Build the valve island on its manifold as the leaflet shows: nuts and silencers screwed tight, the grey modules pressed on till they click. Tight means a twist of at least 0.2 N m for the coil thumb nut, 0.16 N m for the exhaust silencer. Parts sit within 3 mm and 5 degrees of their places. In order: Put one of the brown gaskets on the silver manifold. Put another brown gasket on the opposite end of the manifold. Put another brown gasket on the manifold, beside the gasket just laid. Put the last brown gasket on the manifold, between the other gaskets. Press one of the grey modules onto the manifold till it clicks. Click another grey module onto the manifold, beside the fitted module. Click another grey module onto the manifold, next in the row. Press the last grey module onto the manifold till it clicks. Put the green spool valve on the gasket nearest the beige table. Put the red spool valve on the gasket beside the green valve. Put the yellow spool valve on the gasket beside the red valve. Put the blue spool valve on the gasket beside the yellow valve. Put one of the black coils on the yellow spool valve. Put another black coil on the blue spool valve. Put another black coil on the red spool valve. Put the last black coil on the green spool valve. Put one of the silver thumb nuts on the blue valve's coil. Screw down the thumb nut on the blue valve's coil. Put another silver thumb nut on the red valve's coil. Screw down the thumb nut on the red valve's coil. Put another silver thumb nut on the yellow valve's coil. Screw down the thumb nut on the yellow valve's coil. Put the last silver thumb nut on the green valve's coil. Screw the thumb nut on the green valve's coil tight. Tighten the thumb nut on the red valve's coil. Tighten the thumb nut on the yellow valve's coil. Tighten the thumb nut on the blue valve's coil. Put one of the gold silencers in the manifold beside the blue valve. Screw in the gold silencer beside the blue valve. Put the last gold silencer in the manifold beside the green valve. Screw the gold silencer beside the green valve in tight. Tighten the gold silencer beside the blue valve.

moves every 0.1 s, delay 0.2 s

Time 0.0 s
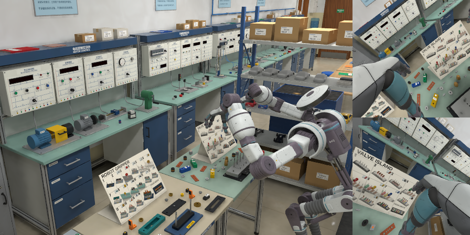C520 R616715866500600500428500570119t521487652i530630654m506630655e707711923 L562699758500600500572501430119t521514652i530370654m506370654e618726671

hold
R500499500 L500499500
R500495500e500496499 L500495500e500496500
R500490499e501491498 L501490500e500491500
R501485499e502486498 L501485499e501486499
R501482499e502483498 L501482499e502482498
R501478500e501483497 L501478499e502477498
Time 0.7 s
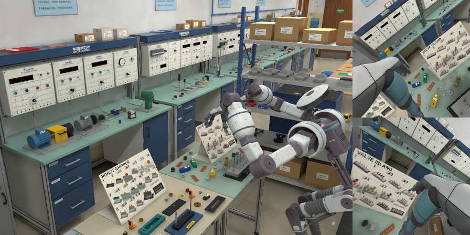C520 R616712866500600500428500570119t521487652i530630654m506630655e707709922 L562697758500600500572501430119t521514652i530370654m506370654e618724671

R500473500e500479496 L500474500e503473498
R500475500e501479496 L500475500e502474497
R500477500e501480497 L500477500e503476498
R500480500e502482497 L500479500501500501500e502479498
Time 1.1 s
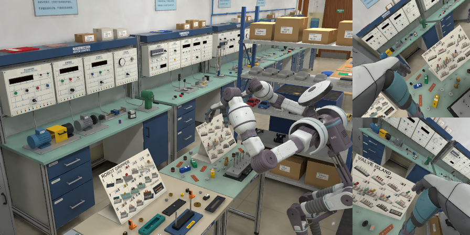C520 R616702866500600500428500570119t521487652i530630654m506630655e708699921 L562686757500600500572500430119t521514652i530370654m506370654e619711670

R500478500501500501500e502481497 L500479500e503477497
R500477500e502479497 L500478500e503476498
R500474500e502477497 L500475500e502472498
R500476500e501478496 L500475500e502473498
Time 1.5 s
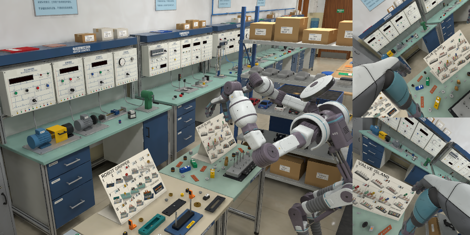C520 R616694866499600500428499570119t521487652i530630654m506630655e708693920 L562678757499600501572501430119t521514652i530370654m506370654e620704669

R500476500e502478497 L500475500e502472497
R500476500e502479497 L500476500e503473497
R500477500e502479497 L500477499e503475497
R500479500e502481497 L501479499e502476497
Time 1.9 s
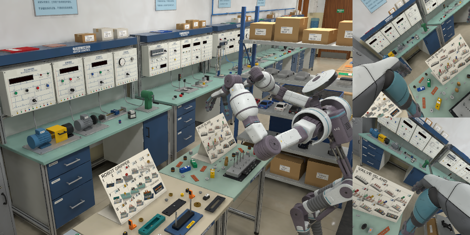C520 R616683866499600501428499570119t521487652i530630654m506630655e709684918 L562667757499600501572501430119t521514652i530370654m506370654e621692668

R501478500e501481496 L501478500e503476497
R500479499e501482496 L500479500e503477497
R500482499e502484496 L500482500e503480497
R500478500e502481495 L500479499e504476496
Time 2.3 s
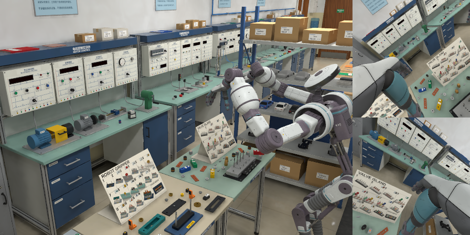C520 R616674866499600501428499570119t521487652i530630654m506630655e709675917 L563658757499600501572501430119t521514652i530370654m506370654e622682667

R500474500e503479495 L500475499e505471495
R501477499e504480495 L501477499e506472495
R501478499e504481494 L501478500501500501500e506472494
R501476500e505479493 L500477500e507469493
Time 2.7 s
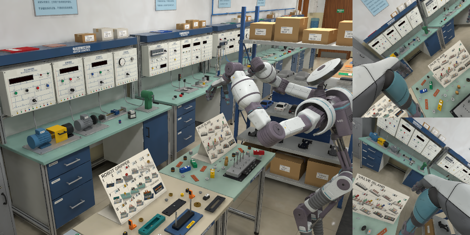C520 R616664866499600501428499570119t521487652i530630654m506630655e710667915 L562649757499600501572501430119t521514652i530370654m506370654e623670665

R500475500501500501500e506477492 L500476500e509464492
R500478500e507479492 L500478500e511462490
R500479500500500500500e507480491 L501478499e512460489
R501480500e508482490 L500480500e514457488
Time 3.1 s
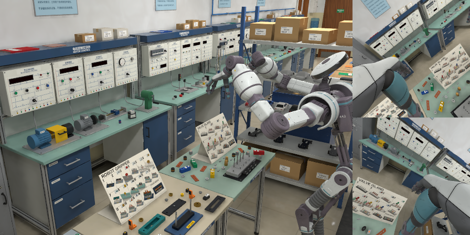C520 R617654866499600501428498570119t521487652i530630654m506630655e712658912 L563639757499600502572502430119t521514652i530370654m506370654e627657662

R500483501e509484489 L499483500500500500500e516454488
R499488501e510486488 L499487501e517453488
R499495501499500500500e508493489 L498493501500500500500e514462491
R498500502499500499500e503502492 L498499502500500500500e509476495
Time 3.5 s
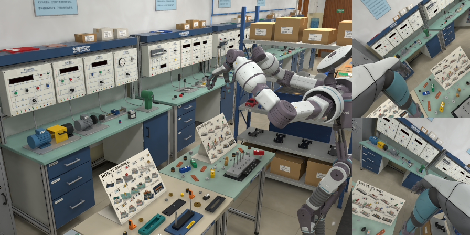C520 R617646866499600501428498569119t521487652i530630654m506630655e715650908 L563631757499600501571502430119t521514652i530370654m506370654e633637657

R498506502e498509495 L497504503e502491500
Re497507498 L497503502500500500500e499501501
Le499503500
hold
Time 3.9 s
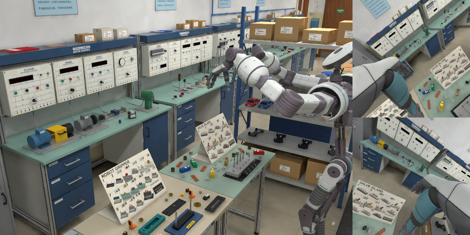C520 R616647866500600500428500570119t521487652i530630654m506630655e717651904 L562630758500600500572500430119t521514652i530370654m506370654e637625655

hold
hold
B502503502
B505507506
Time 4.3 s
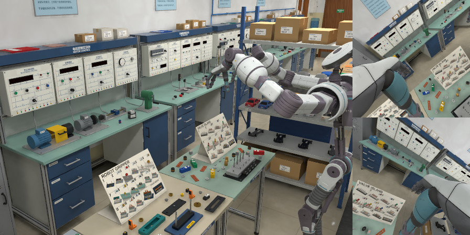C520 R616646866500600500428500570119t521487652i530630654m506630655e717651904 L562630758500600500572500430119t521514652i530370654m506370654e637625654

B508512510
B510517513
B513522516
B515526520
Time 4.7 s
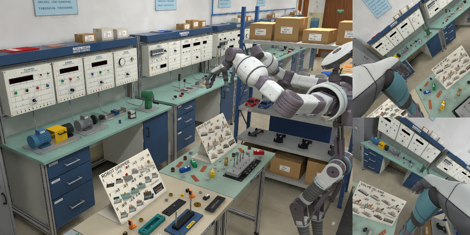C520 R612646864499600500427500568119t521487652i530630654m506630655e712651903 L560629755499600500573501431119t521514652i530370654m506370654e636626652

B517529523
B519532525
R499500500 B520535527
B522537529
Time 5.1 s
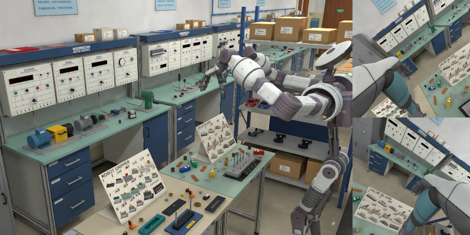C520 R596645852500600500423500564119t521487652i530630654m506630655e693651896 L549630740499600500576501435119t521514652i530370654m506370654e632626642

B523538530
B523539531
B523540531
B523540531
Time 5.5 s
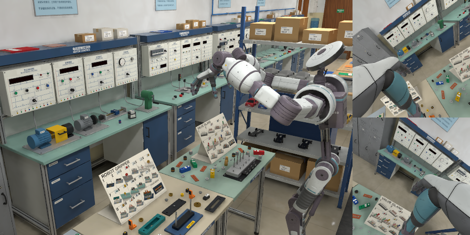C520 R573646833500600500418500558119t521487652i530630654m506630655e667651886 L536630718499600500581501442119t521514652i530370654m506370654e626626627

B523539530
B522538529
B521536527
B520533526
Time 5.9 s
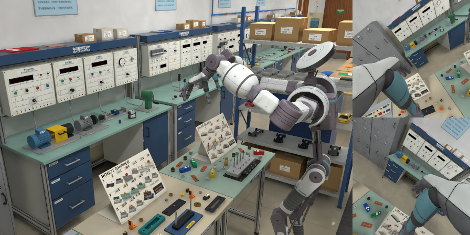C520 R549646810500600500414500550119t521487652i530630654m506630655e638651871 L523630692499600500586501449119t521514652i530370654m506370654e621626610

B518530524
B516527521
B513523517
B511518514
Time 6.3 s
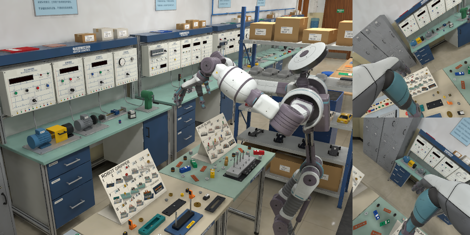C520 R531646789500600500410500544119t521487652i530630654m506630655e615651857 L514630669500600500590501456119t521514652i530370654m506370654e618626595

B509514511
B506509508
B503505504
hold
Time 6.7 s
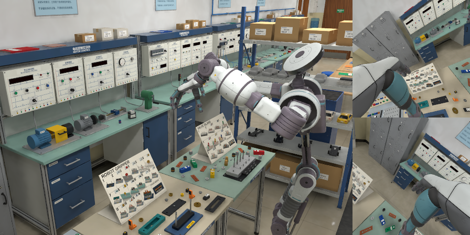C520 R521646776500600500408500539119t521487652i530630654m506630655e601651847 L509630655499600500592501460119t521514652i530370654m506370654e617626586

hold
hold
hold
hold
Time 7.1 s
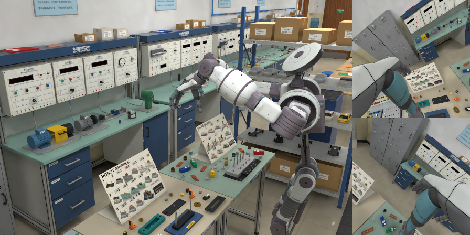C520 R520646775500600500408500539119t521487652i530630654m506630655e601651847 L509630654499600500592501461119t521514652i530370654m506370654e617626585

hold
Ri499500500m500497500
Ri497500500m500476497
Ri494500500m501442479
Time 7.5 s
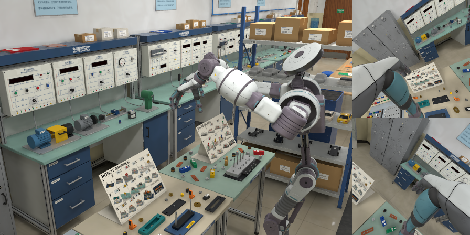C520 R520646775500600500408500539119t521487652i530630654m506630655e601651847 L509630654499600500592501461119t521514652i530370654m506370654e617626585

Ri493500499m502433450
Rm502455446
Rm502483463
hold
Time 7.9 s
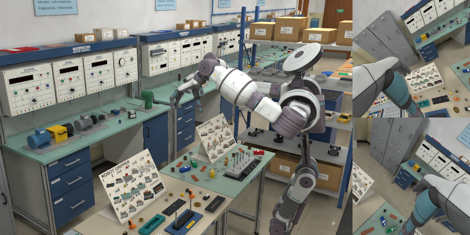C520 R521645775500600500408500539088t521486652i523627654m507562618e601651847 L509629654499600500592501461119t521514652i530370654m506370654e617626585

Rm500499495
Ri499499500m500500498
R499509498500498500500t500504501i499495500e503498506
R496522495499495500500t500507501i500493500e508494514
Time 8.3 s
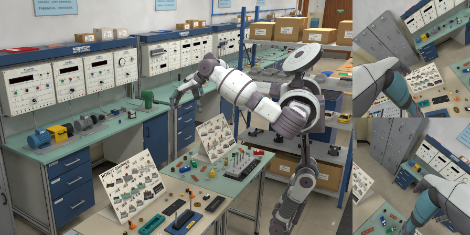C520 R520646775500600500408500539083t521486652i522626654m509554594e601651847 L509630654499600500592501461119t521514652i530370654m506370654e617626585

R493538492499491500500t500510501i500493499e512493521
R491549490498488501500t500510500i500494498e511506519
R490560487497486501500t500510500i500493499e508528512
R488565485497485500500t500510500i500492500e506541507
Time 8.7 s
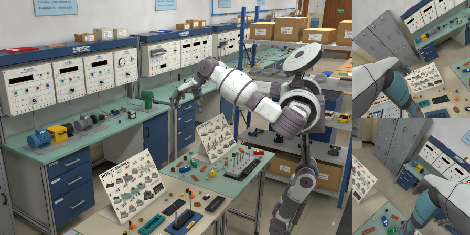C520 R518656772500600500405500530068t522495653i521614655m508554593e605650853 L509629654499600500592501461119t521514652i530370654m506370654e617626585

R487565485497484501500t500511500i500490496e507542504
R488566485497484501500t500510498i501490490e508542502
R491566487497485501500t500510492i502490485e509542502
R495567489497486500500t502511484i503491485e511542502
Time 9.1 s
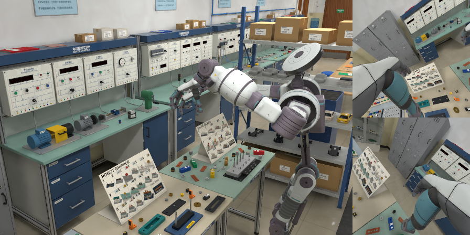C520 R514680767500600497401500512052t522507653i521605654m508554593e606662854 L509630654499600500592501461119t521514652i530370654m506370654e617626585

R501569493497487500500t502510483i502491491e514542505
R506568496497489501500t502507488i501495496e518540508
R511568498497490501500t500505495i500497500e521540509
R514568500497491500500i500496500e522539509
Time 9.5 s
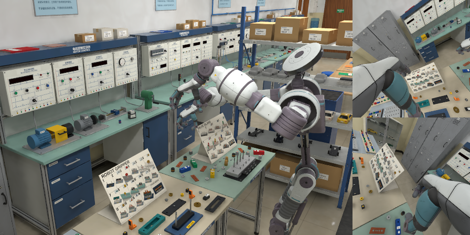C520 R512710762501600494401501490029t524523636i525590635m508554593e612682856 L509629654499600500592501461119t521514652i530370654m506370654e617626585

R514567500498491500500e522536507
R514568501498492500500t500502500e522534505
R512567500498492500500t500504500e520532503
R511567500498493500500t500502499i500498499e518530500
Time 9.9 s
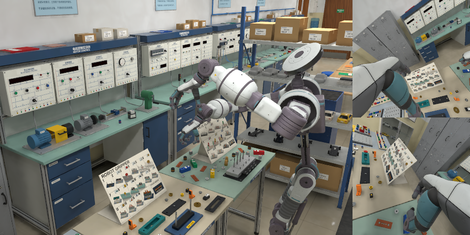C520 R517735762502600492402500478023t524526634i525586635m508554593e618693858 L509630654499600500592501461119t521514652i530370654m506370654e617626585

R508567501498494500500t501500500i500500499e516529497
R505561501498495500500t500502500i500501500e513525494
R503554501499496500500t500503499i500498499m500500499
R502547500499497500500t501506498i501494498m500499496
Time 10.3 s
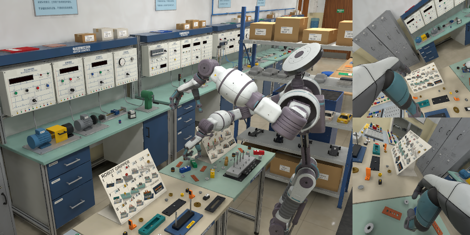C520 R521766762504599490406500467020t524529633i525584634m508554593e627708858 L509629654499600500592501461119t521514652i530370654m506370654e617626585

R500535500500498500500t500501500i500500501m500500501
R500527500500499500500t500499501m500500502
R500515500
R501507500
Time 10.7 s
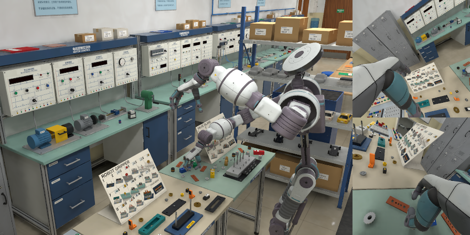C520 R522784762505599489407501463015t524533632i526582634m509554592e629714854 L509630654499600500592501461119t521514652i530370654m506370654e617626585

Ri500501500
hold
hold
hold
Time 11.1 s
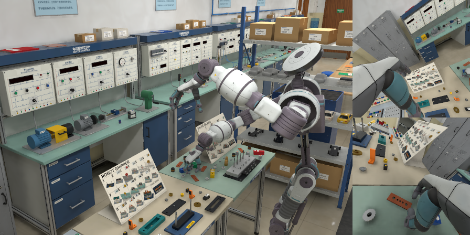C520 R522786762505599489407500463018t524531633i525585635m508554593e629715854 L509629654499600500592501461119t521514652i530370654m506370654e617626585

hold
R499500500
R498502501
R498503501
R499505501
R499505500
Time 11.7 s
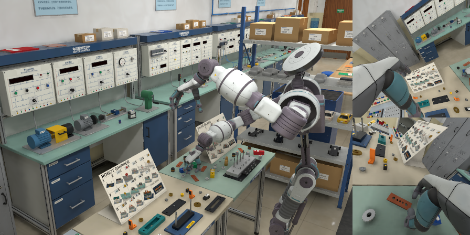C520 R522787762505599489407500463018t524531633i525585635m508554593e629715853 L509630654499600500592501461119t521514652i530370654m506370654e617626585

R499505500
R499505500
R500505501
R500505500499499500500
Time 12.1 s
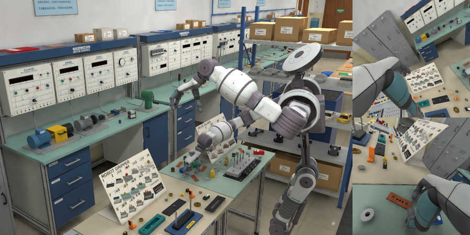C520 R521789762505599489407500463018t524531633i525585635m508554593e629716853 L509630654499600500592501461119t521514652i530370654m506370654e617626585

R500504500
R500504500500500500500
R500503501
R500503501e499498501
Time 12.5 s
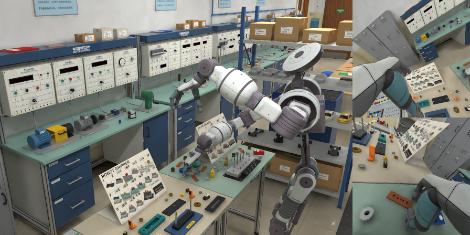C520 R521791762505599488408500462018t524531633i525585635m508554593e629717852 L509630654499600500592501461119t521514652i530370654m506370654e617626585

R500502500
R500502500
R500503500
R500500500
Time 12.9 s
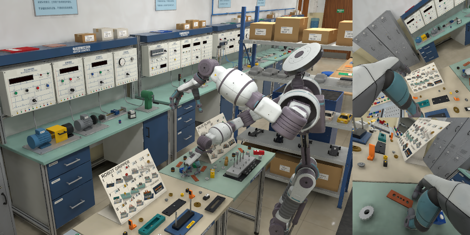C520 R521792762505599489407500462018t524531633i526585635m508554593e629716852 L509630654499600500592501461119t521514652i530370654m506370654e617626585

hold
hold
hold
hold
hold
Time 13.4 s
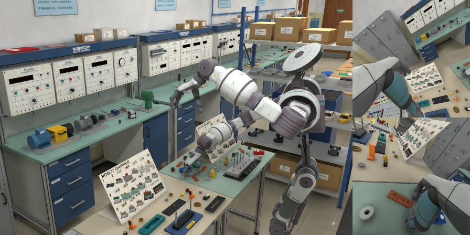C520 R521792762505599489407500462018t524531633i526585635m508554593e629717852 L509630654499600500592501461119t521514652i530370654m506370654e617626585

Rt500502500i500499500
Rt500505500i500495500
hold
Ri501495500
R501500500i501495500
Rt500499500i501495500
Rt500500499i500497499m500500499
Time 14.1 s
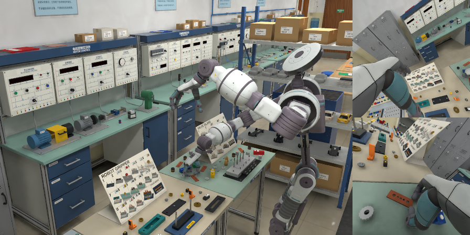C520 R521792762505599489407500462011t524536633i526580635m509554593e629717852 L509630654499600500592501461119t521514652i530370654m506370654e617626585

Ri500499498m500500497
Rt500505498i500497498m500500496
R500498501
R501487501500499500500m500500498
